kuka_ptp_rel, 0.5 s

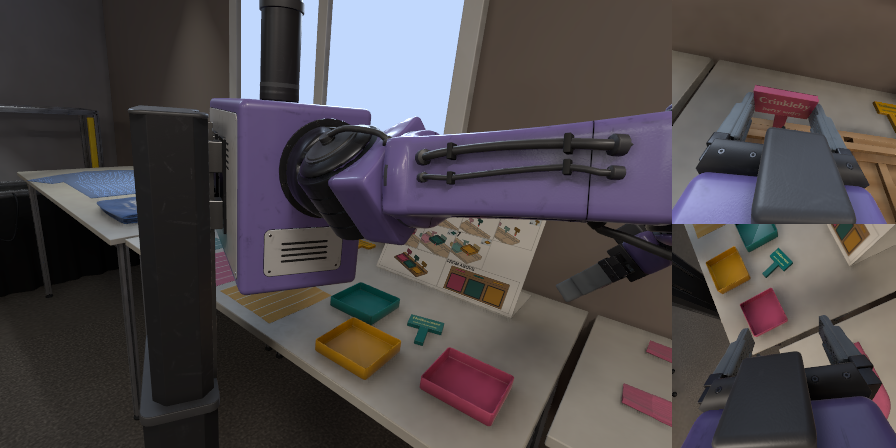R joints 128 70 45 98 -12 -88 -61, 470 -278 246, -11 63 -77, 99 17 0, 94. L joints 121 142 58 82 -33 -29 -73, 257 794 115, 85 40 -34, 43 -90 0, 79. Torso joints 786. Base. Camera -112 -601 473, 40 87 -29, 92 -40 8

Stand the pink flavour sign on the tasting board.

L: PTP_REL {A1 2.90, A2 0.59, A3 -1.66, A4 -1.98, A5 0.09, A6 -0.90, A7 -2.07}
L: GRIP(68.9)
